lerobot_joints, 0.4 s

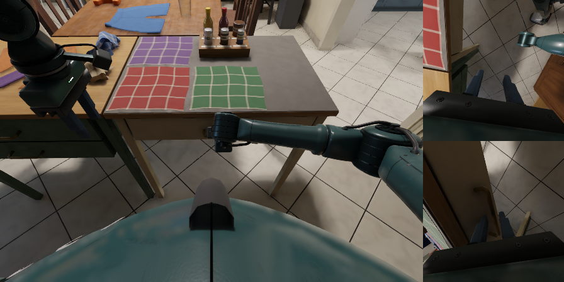R joints 60 20 -88 94 -153 76 -9, 521 -32 676, 57 1 -82, -82 -1 -57, 25. L joints 79 62 -66 120 92 -105 -33, 385 260 881, 0 0 -100, -100 0 0, 44. Torso joints 259. Base. Head 0 52. Camera 104 0 1180, 62 0 -79, 0 -100 0
{"right_j1.pos": 60.3, "right_j2.pos": 20.1, "right_j3.pos": -88.0, "right_j4.pos": 94.4, "right_j5.pos": -153.1, "right_j6.pos": 76.4, "right_j7.pos": -9.3, "right_grip.pos": 23, "left_j1.pos": 78.9, "left_j2.pos": 61.6, "left_j3.pos": -65.9, "left_j4.pos": 119.9, "left_j5.pos": 92.4, "left_j6.pos": -105.1, "left_j7.pos": -32.7, "left_grip.pos": 40, "t1.pos": 258.9, "forward.pos": 0.0, "left.pos": 0.0, "turn_left.pos": 0.0, "pan.pos": 0.0, "tilt.pos": 52.0}

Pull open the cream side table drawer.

{"right_j1.pos": 59.7, "right_j2.pos": 19.3, "right_j3.pos": -88.3, "right_j4.pos": 90.8, "right_j5.pos": -153.7, "right_j6.pos": 73.6, "right_j7.pos": -10.1, "right_grip.pos": 23, "left_j1.pos": 78.9, "left_j2.pos": 61.6, "left_j3.pos": -65.9, "left_j4.pos": 119.9, "left_j5.pos": 92.4, "left_j6.pos": -105.1, "left_j7.pos": -32.7, "left_grip.pos": 40, "t1.pos": 258.9, "forward.pos": 0.0, "left.pos": -0.2, "turn_left.pos": 0.0, "pan.pos": 0.1, "tilt.pos": 52.0}
